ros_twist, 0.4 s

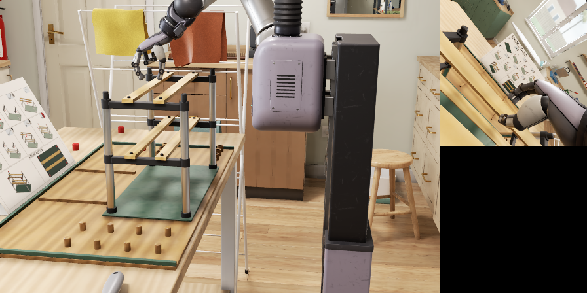R 391 -49 315, 1 -2 -100, 100 -1 1, 32, tips 12 17 105, 20 61 105, 5 62 105, -8 36 48. Base. Camera -17 1411 556, 15 -95 -27, -99 -16 0

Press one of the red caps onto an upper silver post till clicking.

twist: {linear: {x: 0.000, y: 0.000, z: 0.035}, angular: {x: 0.00, y: 0.00, z: 0.00}}
gripper: {position: 0.034}
thumb: {thumb_x: 0.000, thumb_y: 0.000, thumb_z: 0.000}
index: {index_x: 0.000, index_y: 0.000, index_z: 0.000}
middle: {middle_x: 0.000, middle_y: 0.000, middle_z: 0.000}
ring: {ring_x: 0.000, ring_y: -0.003, ring_z: 0.013}
cmd_vel: {linear: {x: 0.000, y: 0.000}, angular: {z: 0.000}}
